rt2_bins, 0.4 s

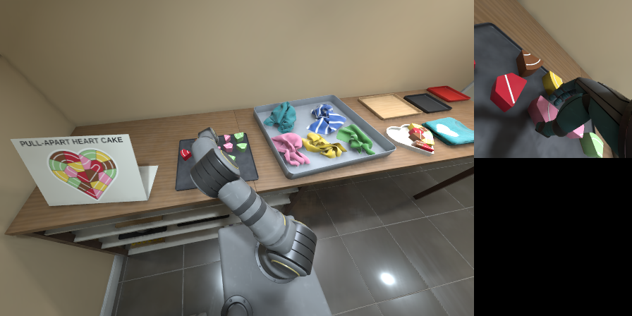R 589 171 43, 0 0 -100, 98 -21 0, 44, tips 13 11 104, 18 68 106, 3 68 105. Base. Head -10 52. Camera 14 146 678, 61 -11 -79, -17 -98 0

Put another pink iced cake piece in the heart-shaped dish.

0 128 128 126 128 128 128 115 128 128 128 128 128 128 128 128 128 128 128 128 128 128
